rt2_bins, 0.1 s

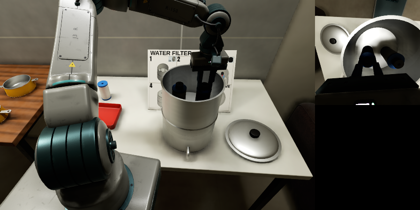R 464 -231 273, 0 0 -100, -25 97 0, 28. Base. Camera -96 -194 679, 71 18 -68, 21 -98 -4

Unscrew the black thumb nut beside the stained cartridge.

0 128 128 128 128 128 162 209 128 128 128
